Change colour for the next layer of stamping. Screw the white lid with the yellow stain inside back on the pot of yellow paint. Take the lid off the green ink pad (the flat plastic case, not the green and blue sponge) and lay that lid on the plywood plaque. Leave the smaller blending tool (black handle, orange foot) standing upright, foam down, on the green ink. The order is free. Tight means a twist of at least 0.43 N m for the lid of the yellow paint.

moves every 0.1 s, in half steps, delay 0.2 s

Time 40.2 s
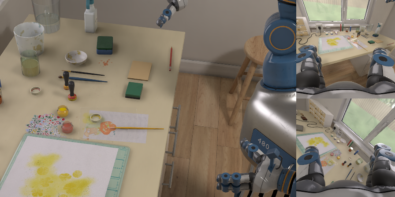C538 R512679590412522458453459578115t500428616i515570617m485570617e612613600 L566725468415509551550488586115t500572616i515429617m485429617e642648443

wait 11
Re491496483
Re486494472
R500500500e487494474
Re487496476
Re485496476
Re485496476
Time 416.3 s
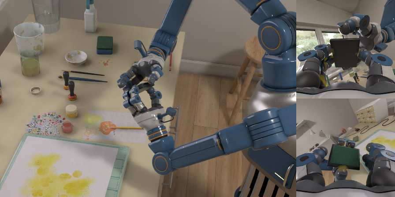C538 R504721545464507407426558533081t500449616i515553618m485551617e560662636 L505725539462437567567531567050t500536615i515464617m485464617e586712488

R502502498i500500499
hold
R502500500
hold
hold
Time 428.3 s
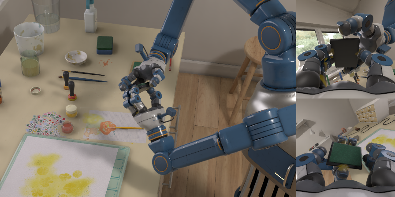C538 R505722543464507407426558533083t500446616i515553617m485552617e559664636 L505725539462437567567531567050t500536615i515464617m485464617e586712488

hold
hold
hold
hold
hold
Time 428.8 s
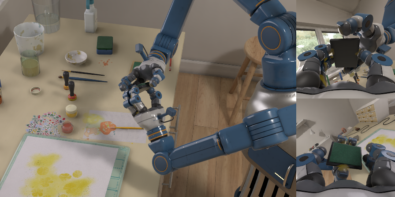C538 R505722543464507407426558533083t500446616i515553617m485552617e559664636 L505725539462437567567531567050t500536615i515464617m485464617e586712488

hold
hold
hold
hold
hold
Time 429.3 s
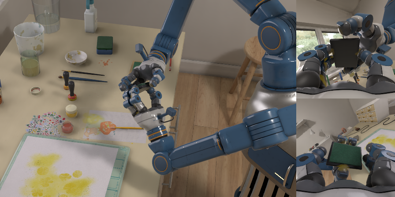C538 R505722543464507407426558533083t500446616i515553617m485552617e559664636 L505725539462437567567531567050t500536615i515464617m485464617e586712488

hold
hold
hold
hold
hold
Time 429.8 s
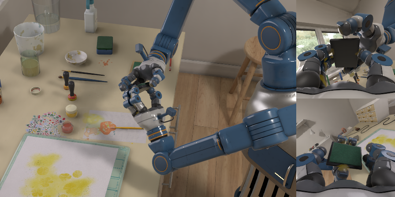C538 R505722543464507407426558533083t500446616i515553617m485552617e559664636 L505725539462437567567531567050t500536615i515464617m485464617e586712488

hold
R498498502
hold
R498498502
hold
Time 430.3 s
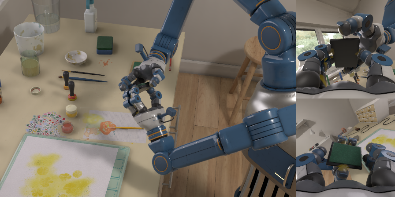C538 R505722543464507407426558533083t500446616i515553617m485552617e559664636 L505725539462437567567531567050t500536615i515464617m485464617e586712488

R498500502
hold
hold
hold
hold
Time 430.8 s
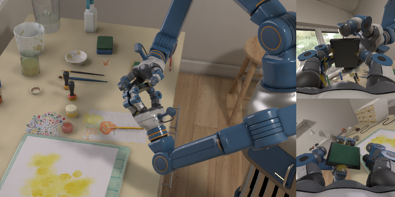C538 R504722544464507407426558533083t500446616i515553617m485552617e559664636 L505725539462437567567531567050t500536615i515464617m485464617e586712488

hold
hold
hold
hold
hold
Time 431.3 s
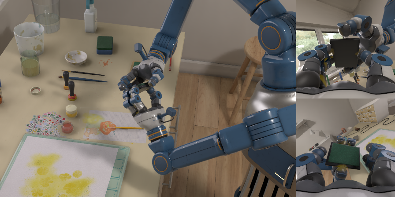C538 R504722544464507407426558533083t500446616i515553617m485552617e559664636 L505725539462437567567531567050t500536615i515464617m485464617e586712488

hold
hold
hold
hold
hold
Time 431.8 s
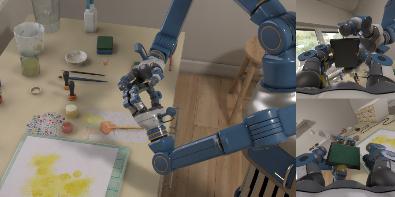C538 R504722544464507407426558533083t500446616i515553617m485552617e559664636 L505725539462437567567531567050t500536615i515464617m485464617e586712488

hold
hold
hold
hold
hold
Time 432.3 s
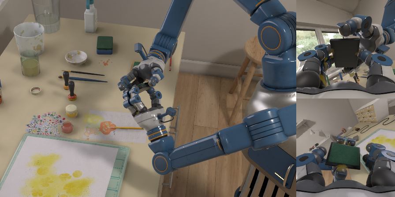C538 R504722544464507407426558533083t500446616i515553617m485552617e559664636 L505725539462437567567531567050t500536615i515464617m485464617e586712488

hold
hold
hold
hold
hold
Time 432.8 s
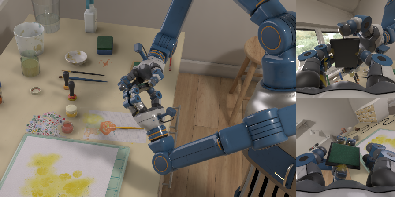C538 R504722544464507407426558533083t500446616i515553617m485552617e559664636 L505725539462437567567531567050t500536615i515464617m485464617e586712488

hold
hold
hold
hold
hold
